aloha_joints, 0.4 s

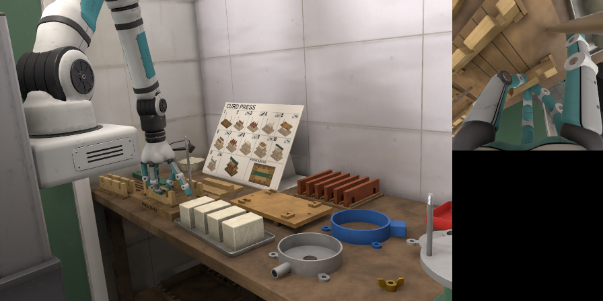R joints -30 32 132 2 14 -148, 388 191 70, 3 2 -100, -100 8 -2, 11, tips 0 -15 147, 94 -30 143, 7 10 146, -8 10 146, -89 -29 145. Torso joints 754. Base. Camera -243 -822 423, 65 73 -21, 73 -68 -9
[-0.519, 0.558, 2.306, 0.036, 0.242, -2.580, 0.07, 0.000, -0.015, 0.147, 0.094, -0.030, 0.143, 0.007, 0.010, 0.146, -0.008, 0.010, 0.146, -0.089, -0.029, 0.145, 0.754, 0.000, 0.000, 0.000]

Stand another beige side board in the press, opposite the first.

[-0.520, 0.483, 2.323, 0.030, 0.298, -2.572, 0.08, 0.000, -0.015, 0.146, 0.095, -0.031, 0.143, 0.008, 0.011, 0.145, -0.009, 0.011, 0.145, -0.089, -0.029, 0.146, 0.754, 0.000, 0.000, 0.000]
